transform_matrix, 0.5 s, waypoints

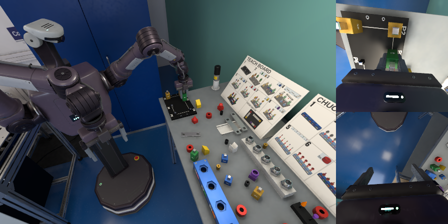R 443 4 258, 0 0 -100, 0 100 0, 110. L 216 586 53, -1 0 -100, 43 90 0, 28. Base. Camera 873 -18 707, -62 43 -66, 64 76 -11
right matrix: -1.000 0.000 -0.002 0.443 0.000 1.000 -0.002 0.004 0.002 -0.002 -1.000 0.258; gripper: 0.110
left matrix: -0.902 0.432 -0.006 0.216 0.432 0.902 -0.001 0.586 0.005 -0.004 -1.000 0.053; gripper: 0.028
base: 0.000 0.000 0.000

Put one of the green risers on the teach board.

right matrix: -1.000 0.000 -0.002 0.443 0.000 1.000 -0.001 0.004 0.002 -0.001 -1.000 0.258
left matrix: -0.902 0.432 -0.004 0.216 0.432 0.902 0.003 0.586 0.005 0.001 -1.000 0.043; gripper: 0.000
